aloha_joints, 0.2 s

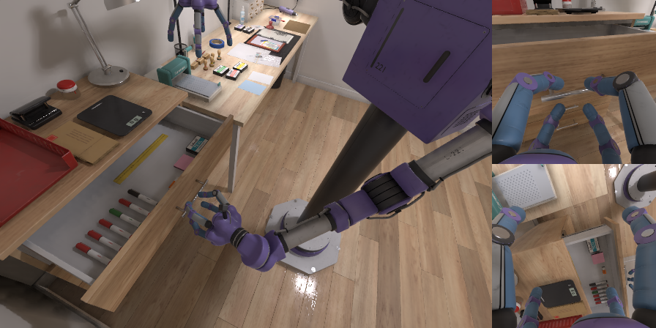R joints -9 116 101 -93 91 96, 487 -554 1130, 0 0 -100, 38 92 0, 195, tips 0 -110 179, 109 0 179, 0 109 179, -109 0 179. L joints 22 -8 53 -122 71 -165, 685 -69 798, 38 -90 -20, -60 -41 69, 54, tips 0 37 179, 36 0 179, 0 -36 179, -36 0 179. Camera 767 313 1493, -35 -54 -77, -89 44 10
[0.386, -0.135, 0.920, -2.137, 1.242, -2.886, 0.28, 0.000, 0.037, 0.179, 0.036, 0.000, 0.179, 0.000, -0.036, 0.179, -0.036, 0.000, 0.179, -0.153, 2.033, 1.762, -1.618, 1.595, 1.668, 1.00, 0.000, -0.110, 0.179, 0.109, 0.000, 0.179, 0.000, 0.109, 0.179, -0.109, 0.000, 0.179]

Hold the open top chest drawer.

[0.415, -0.153, 0.864, -2.129, 1.213, -2.901, 0.28, 0.000, 0.037, 0.179, 0.037, 0.000, 0.179, 0.000, -0.037, 0.179, -0.037, 0.000, 0.179, -0.152, 2.031, 1.762, -1.619, 1.595, 1.668, 1.00, 0.000, -0.110, 0.179, 0.109, 0.000, 0.179, 0.000, 0.109, 0.179, -0.109, 0.000, 0.179]
